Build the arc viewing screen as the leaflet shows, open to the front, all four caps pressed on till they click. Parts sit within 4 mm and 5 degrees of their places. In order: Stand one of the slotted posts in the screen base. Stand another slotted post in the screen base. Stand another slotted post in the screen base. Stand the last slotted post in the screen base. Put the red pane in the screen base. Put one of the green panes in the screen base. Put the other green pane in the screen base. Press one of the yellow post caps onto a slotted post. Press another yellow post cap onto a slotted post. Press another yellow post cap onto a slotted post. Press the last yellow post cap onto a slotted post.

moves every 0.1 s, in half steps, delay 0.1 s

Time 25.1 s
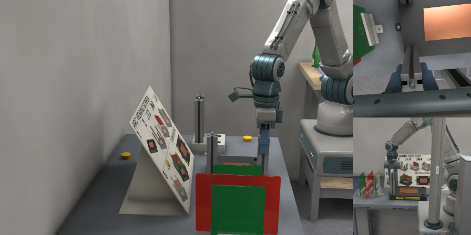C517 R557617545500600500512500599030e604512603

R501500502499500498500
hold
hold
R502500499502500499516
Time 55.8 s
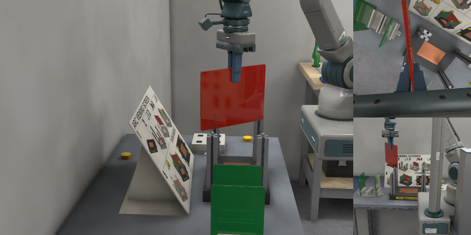C517 R535566543500600500450500587004e595501607

R486498540500470500500
R486496540502470499500
R488496539502468499500
R487498538500468500500
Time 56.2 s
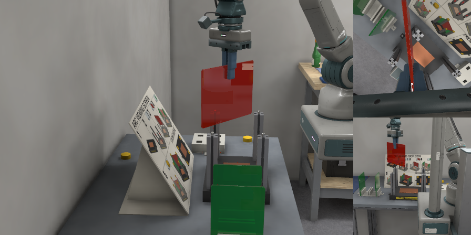C517 R533566552501600500431500572004e595499613

R488496539500468500500
R489496541500470500500
R489498541500470500500
R488500539500468500500
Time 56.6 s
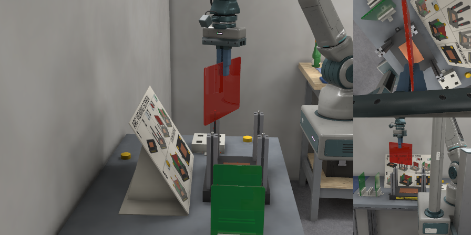C517 R530566560501600501416500554004e596497618

R490498540500468500500
R492496539501468502500
R492498539501468502500
R491504537500470500500
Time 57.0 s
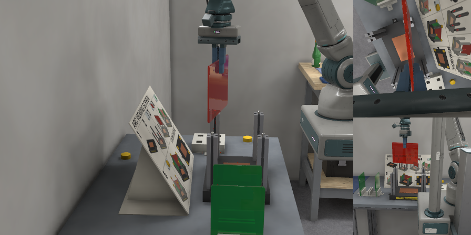C517 R527565569500600501405500531004e597496623

R490516533500476500500
R492526524500482500500
R496528512500490500500
R498524501
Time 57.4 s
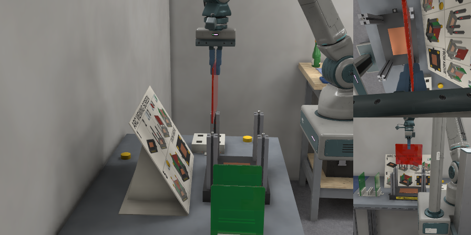C517 R525569575500600501401500513004e597495626

R500514500
hold
hold
hold
